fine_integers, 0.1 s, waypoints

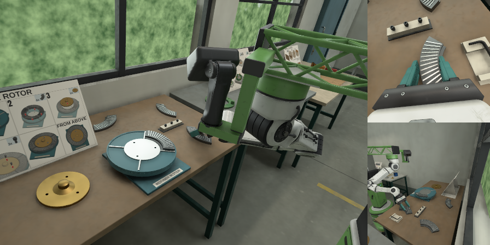R 655 -374 24, 67 -28 -69, -38 -92 1, 51. Base. Camera 309 698 700, 32 -81 -49, -89 -43 13
65539,-37438,2416,26946,-5273,11557,5065,0,0,0

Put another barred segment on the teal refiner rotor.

65540,-37433,6416,26999,-5330,11546,3771,-17,63,0
